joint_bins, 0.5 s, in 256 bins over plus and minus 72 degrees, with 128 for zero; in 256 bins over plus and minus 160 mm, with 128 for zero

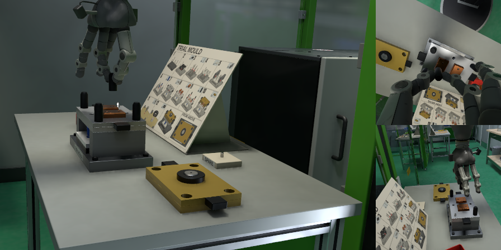R joints 55 24 34 116 -33 53 -124, 488 -204 212, 0 -1 -100, -19 98 -1, 13, tips 0 -19 175, 30 95 176, 0 17 177, -30 96 176. Torso joints 809. Camera 41 -1190 340, 55 81 -22, 83 -55 5

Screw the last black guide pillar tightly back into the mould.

108 140 135 120 115 131 114 1 128 128 128 128 128 128 128 128 128 128 127 128 128
